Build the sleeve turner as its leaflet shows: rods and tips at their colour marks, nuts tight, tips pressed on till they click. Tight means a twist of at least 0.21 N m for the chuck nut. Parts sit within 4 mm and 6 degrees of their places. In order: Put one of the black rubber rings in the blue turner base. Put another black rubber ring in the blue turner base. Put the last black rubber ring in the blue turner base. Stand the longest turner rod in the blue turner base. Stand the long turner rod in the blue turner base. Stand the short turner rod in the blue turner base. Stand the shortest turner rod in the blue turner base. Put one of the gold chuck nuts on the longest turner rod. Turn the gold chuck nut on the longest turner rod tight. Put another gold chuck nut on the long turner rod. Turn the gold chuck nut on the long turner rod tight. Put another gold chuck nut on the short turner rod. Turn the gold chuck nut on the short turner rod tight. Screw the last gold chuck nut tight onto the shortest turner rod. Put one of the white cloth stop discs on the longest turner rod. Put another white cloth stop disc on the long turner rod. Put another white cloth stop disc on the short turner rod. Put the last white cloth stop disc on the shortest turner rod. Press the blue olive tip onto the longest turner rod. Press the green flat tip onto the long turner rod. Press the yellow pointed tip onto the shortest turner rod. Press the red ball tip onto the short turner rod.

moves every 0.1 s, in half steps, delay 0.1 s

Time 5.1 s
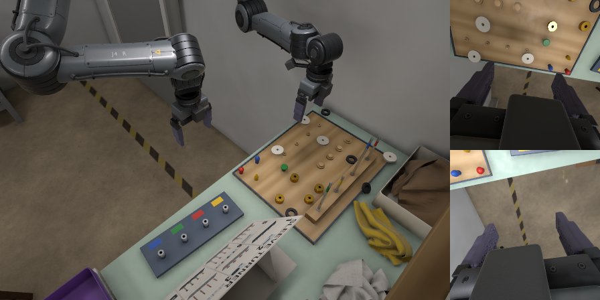C551 R475659399500600500426500433094e411576370 L565657419500600500426500433094e523617499

hold
B501499496
B503498487
B507496474
B510493462
B513491451
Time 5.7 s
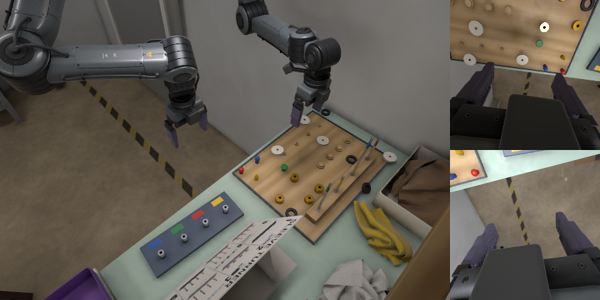C551 R470659396500600500422500438094e406576371 L561657411500600500422500438094e524617494

B515489441
B517488434
B518487429
B518487426
B518486426
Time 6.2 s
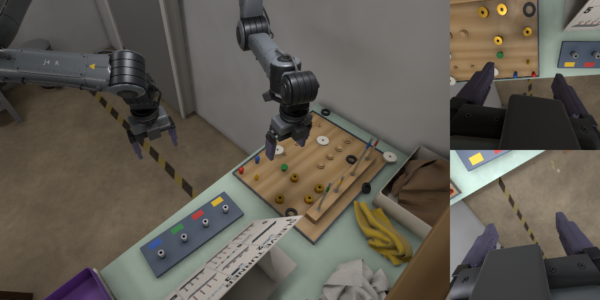C551 R446659384500600500409500458094e379576375 L538657377500600500409500458094e522617468

B518487428
B518488432
B516489438
B513490446
B511492457
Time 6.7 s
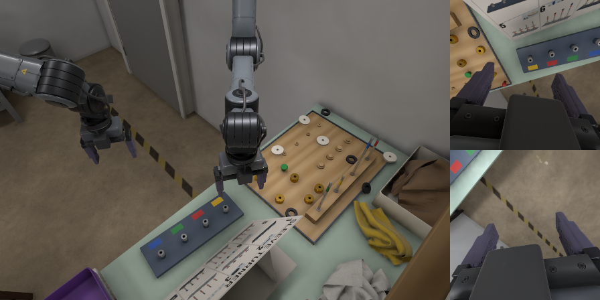C551 R421659378500600500402500481094e350576387 L508657349500600500402500481094e513616439

B508494468
B505497481
B502499493
hold
hold
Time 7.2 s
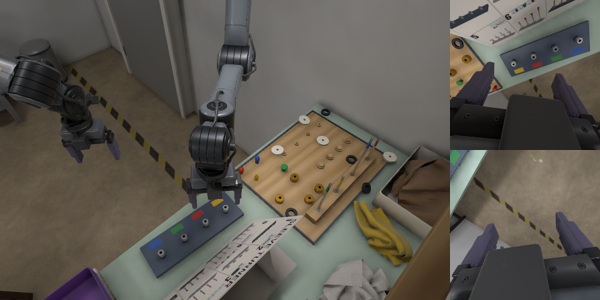C551 R409659378500600500400500492094e340576394 L493657340500600500400500492094e507617429

hold
L500500500
R496498501498502499500 L508498501500498500500
R487498502496502501500e486486504 L520496504498496499497
R475494506494504500500e473472506 L538492506497494497500
R463490509490508499500e460462514 L554488507495490496494
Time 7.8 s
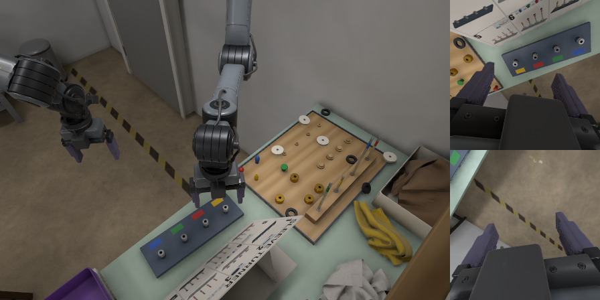C551 R408659378500600499400500492094e339575394 L495657341500600499400500490094e508617430

R448486512485510499500e447454527 L573480514495486496500
R436486515483510501500e437454543 L590476519494484494490
R432486515481512500500 L601472521494482494500e529508526
R434486516481512500500 L605470520494480494496e522508522
R443486513485510499500 L601472521492480493500
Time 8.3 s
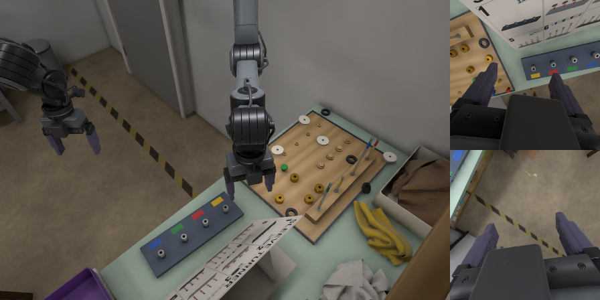C551 R393655382499599484400499502094e324564404 L517651344505600494403504477084e516619435

R455488508488508498500 L599474524492482493497
R471494505492506499500 L599474526494482494500e524502523
R482496503496504501500 L597472530494480494496e519502519
L599468531492480493500e518502516
R497500501 L600468535492482493497e515502513
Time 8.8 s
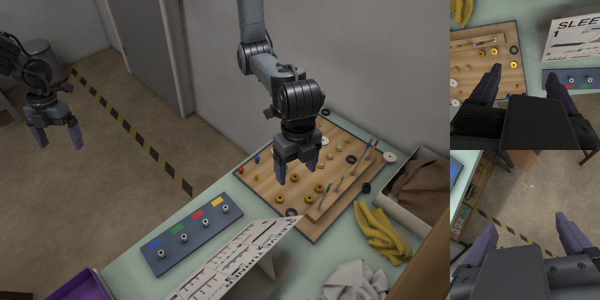C551 R382652384498597475400500509094e315558417 L544643351512599488409507459073e522620441

L597472538492482493500e514502515
L592474539492480493496e515500513
L592472541494480494500e517500512
L591470543494480494496e518498510
L590470547492480491500e511500506
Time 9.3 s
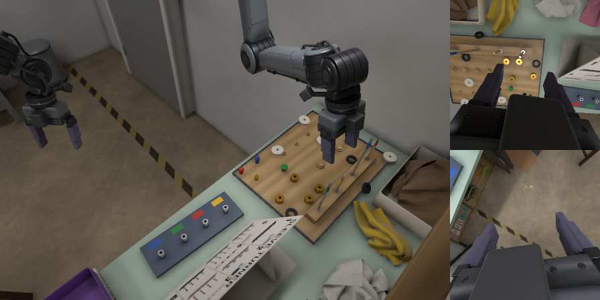C551 R382652384498597475400500509094e315558417 L571635361520597484419508443066e526621445

L588470552492482491497e504500499
L586468558492482493500e502500494
L585468562494480494497e499496485
L583468561494482494500e502494475
L578470557494482494500e509492478
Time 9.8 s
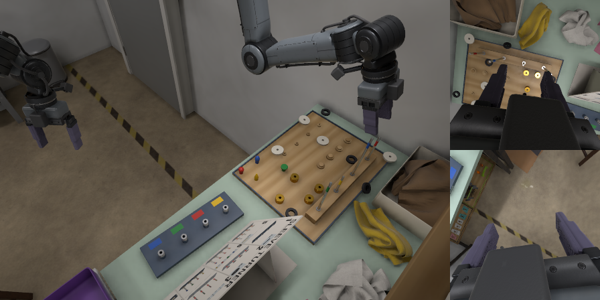C551 R382652384498597475400500509094e315558417 L596626376530594481431508428056e527620443

L566476549494484494500e517494487
L553480538495488496497e518496496
L534488526497492497500e516496501
L521494513499494497500
L509498505
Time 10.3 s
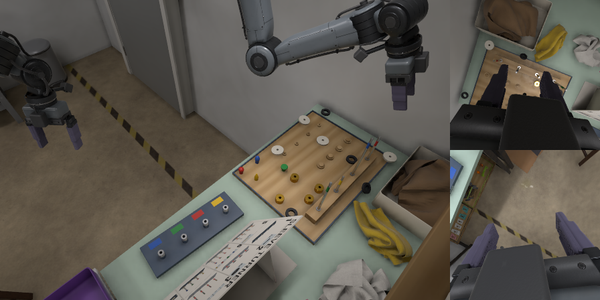C551 R382652384498597475400500509094e315558417 L612620388536591480441506420053e530619439

hold
hold
L500500500
hold
R500506500e499506502 L500508500e500508500
R500520500e499518502 L500520500e500520500
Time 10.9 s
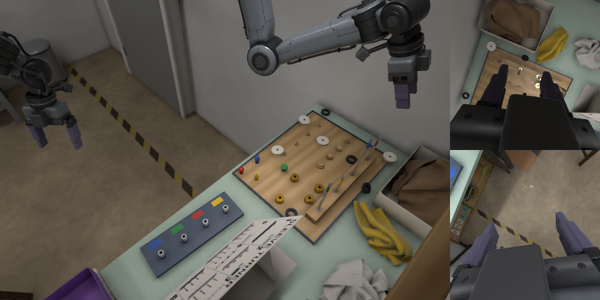C551 R382652384498597475400500509094e315558417 L613620389537591481442506419053e531619440

R500534500e500532500 L499532502e500534500
R500542500e500540500 L500542500e499542502
R500552500e499546502 L500552500e498544506
R500548500e499542502 L500548500e498542506
R500540500e500538500 L500542500e499540502
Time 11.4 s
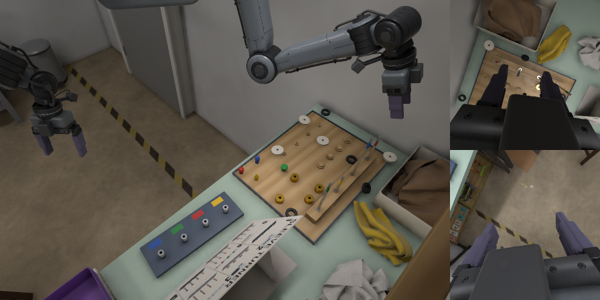C551 R382663384498597475400500509094e315567417 L613630389537591481442506419053e531628441

R501538498e499538502 L500538500e500540500
R500540500e499540502 L500540500e500540500
R499540502e499538502 L500540500e500540500
R500538500e500538500 L500538500e501540498
R501538498e500538500 L500538500e501540498
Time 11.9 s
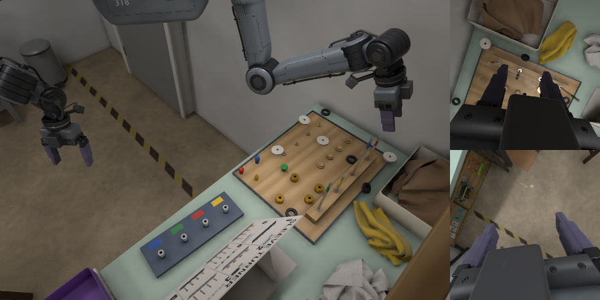C551 R382674384498597475400500509094e315578418 L613642389537591481442506419053e530639441

R500540500e500538500 L500538500e500540500
R500540500e499538502 L500538500e500540500
R500538500e499538502 L500538500e501540498
R500532500e497536501 L500532500e502538494
R500520500e498528499 L500520500e503530492
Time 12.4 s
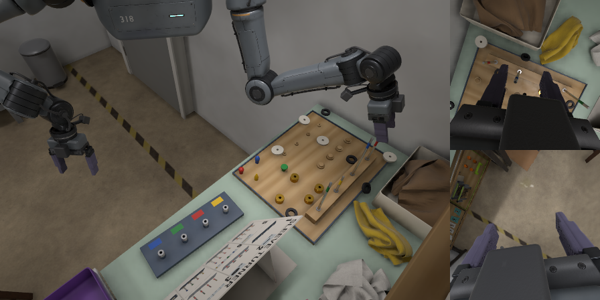C551 R382684384498597475400500509094e315589417 L613651389537591481442506419053e531650441

Le502514494
hold
hold
hold
hold
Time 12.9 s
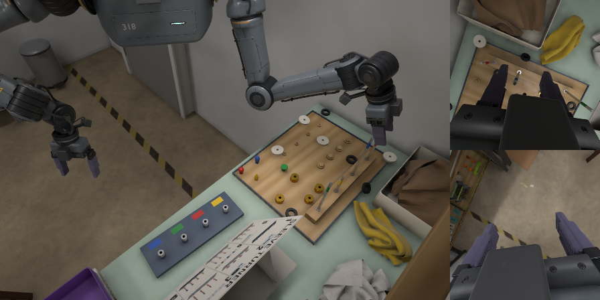C551 R382687384498597475400500509094e315593417 L613655389537591481442506419053e531653440

hold
L501500496
L506498489498502499500e508498501
R500500500 L511494480496504501500e514498502
L513490473496504501500e520496502
L515490467496504501500e527494502
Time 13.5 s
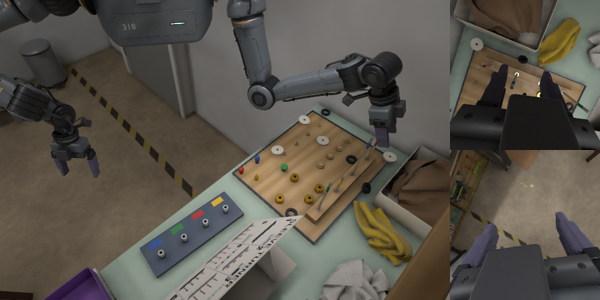C551 R382687384498597475400500509094e315593417 L615654386536591478440504420053e533653440

L518492466e530492506
L519494468497502501500e533490509
L518496470e535490509
L519500475498502499500e535490509
L520504479e535490509
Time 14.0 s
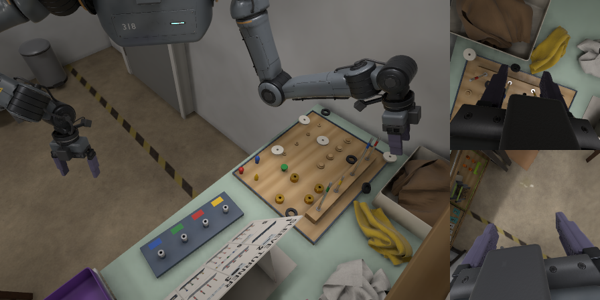C551 R382687384498597475400500509094e315593417 L620652377535590475439502421053e542650441

L520504484501498498500e537486510
L519506487503498497500e535486509
L517508493503498497500e531486508
L515510499503496497500e528488509
L511512504503496499500e525488508
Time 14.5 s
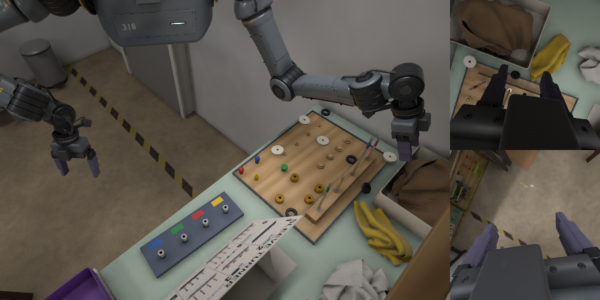C551 R382687384498597475400500509094e315593417 L625654373537590477440504420053e551647443

L506514508504496501500e518492508
L501512509e512494508
L498508506501498503500
L499504504
hold
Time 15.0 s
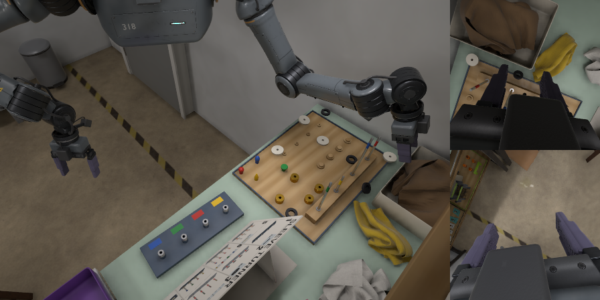C551 R382687384498597475400500509094e315593417 L626657375537591480442506419053e555645445

hold
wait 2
Le494504500
Le487508500
Le485508499
L500502500e486508498
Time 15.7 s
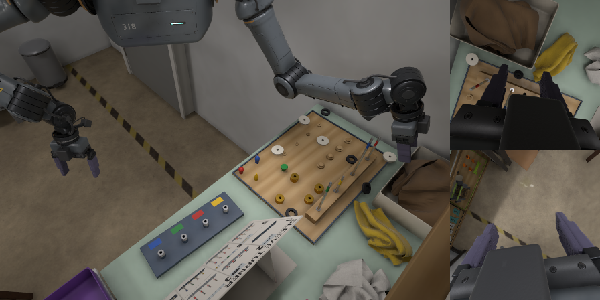C551 R382687384498597475400500509094e315593417 L626657375536591480442506419053e554646445

L500508500502500501500e488506498
L499516502505500504500e494502498
L497532503508500507500
L494546504513500511500
L494562506518500516500
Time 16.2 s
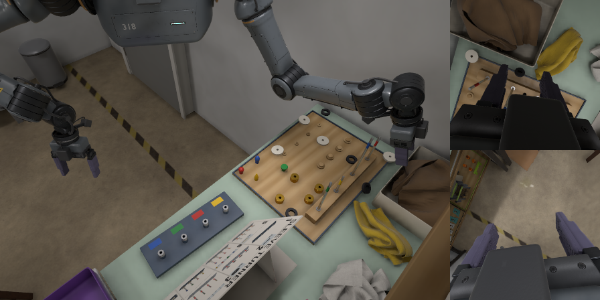C551 R382687384498597475400500509094e315593417 L625662376533593485442508419053e552647444

L496574507521500520500
L494584506522500522500
L494588506524500523500
L491586508524500523500
L491578508523500520500
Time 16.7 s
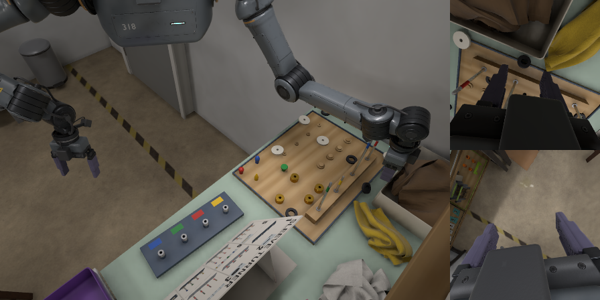C551 R382687384498597475400500509094e315593417 L624685378514599506440513421053e554644439

L492566506518500516500
L494552504513500513500
L498536506510500509500
L499520504507500504500
L500508500
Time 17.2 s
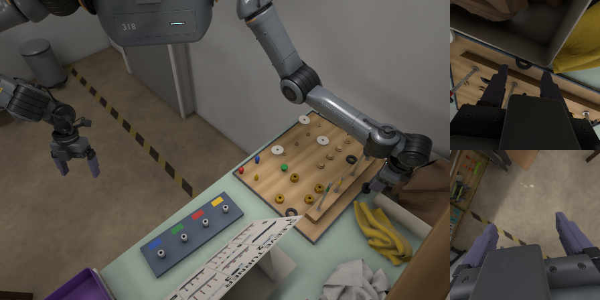C551 R382687384498597475400500509094e315593417 L622699379501598521438517423053e557639430

hold
hold
hold
L499508502
L499518502501496498500
L501530504502492494500
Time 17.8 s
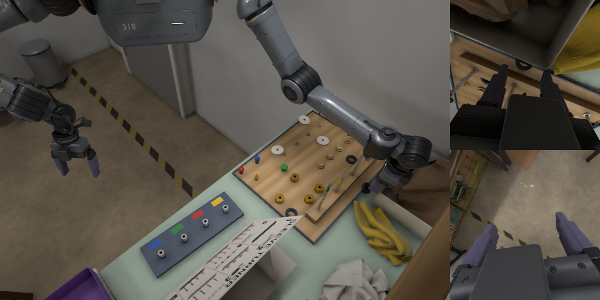C551 R382687384498597475400500509094e315593417 L622701379501598521438517424053e557638430

L503538505503492491500
L503534505503494492500
L503522503501494496500
L504510501
L502502501501500498500
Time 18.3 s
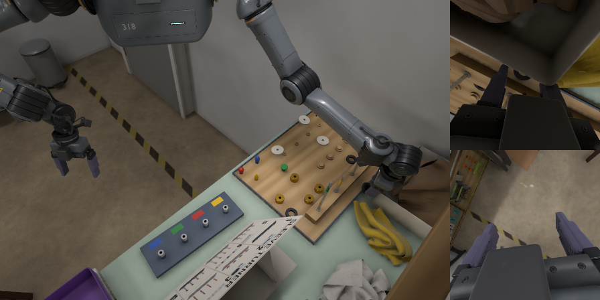C551 R382687384498597475400500509094e315593417 L623709381504597523444522420053e557638428

hold
L500500500
hold
L500506500
L501514503
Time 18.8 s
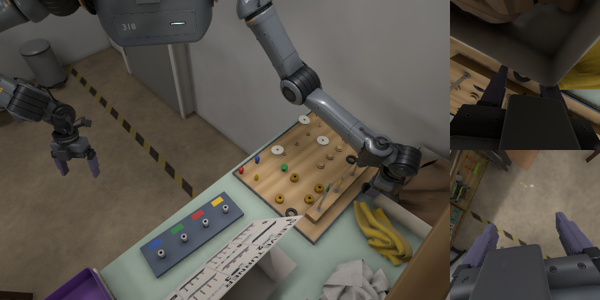C551 R382687384498597475400500509094e315593417 L623709380505597524444522420053e557638428

L502524507
L502530507
L499528508
L500518506
hold
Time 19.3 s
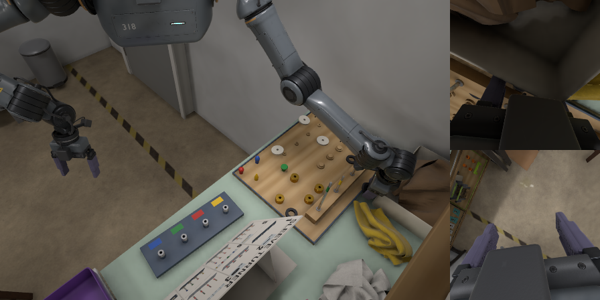C551 R382687384498597475400500509094e315593417 L623715382505597524444522420053e556637427

L500502500
L500500500500500500460
L500500500500500500460
L500500500500500500460
hold
L500500500500500500460
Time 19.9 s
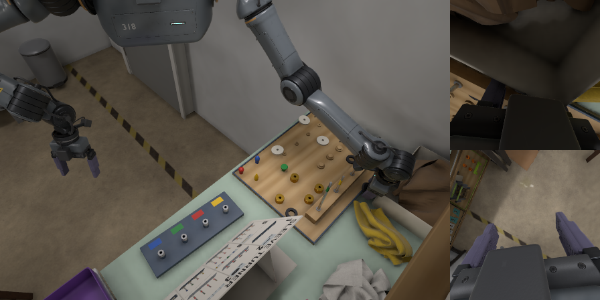C551 R382687384498597475400500509094e315593417 L623717382505597524444522420045e556637427

L500500500500500500490
L500500500500500500490
L500500500500500500490
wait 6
Le504504514
hold
Le508504515
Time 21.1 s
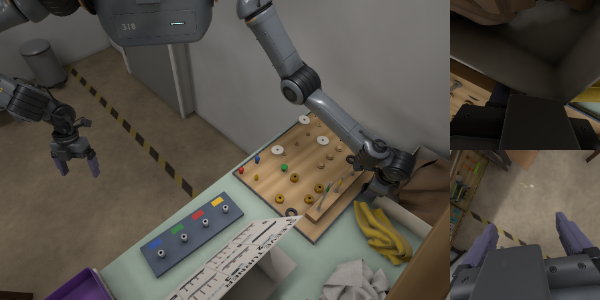C551 R382687384498597475400500509094e315593417 L623717382505597524444523420039e557638428

hold
L502498501e509500511
L500490500e507500511
L500478500
L498458493
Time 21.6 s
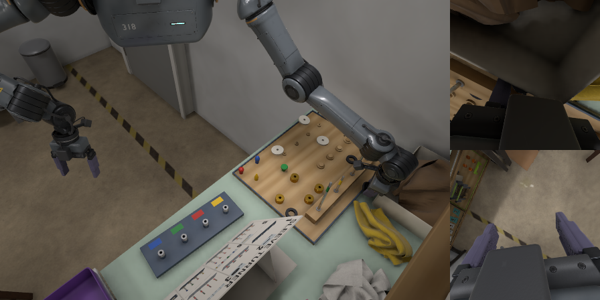C551 R382687384498597475400500509094e315593417 L623715382505597524444523420039e559638432

L499438485
L498424480497500497500
L499418478494500494500
L499412483487500489500
L504404489480500483500
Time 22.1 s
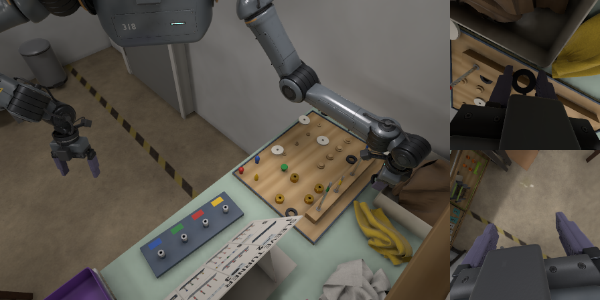C551 R382687384498597475400500509094e315593417 L623698378508598521445522419039e557640434

L506398494476500477500
L504396493475498475500
L506396494475498475500
L511396493474500477500
L507408498477500480500
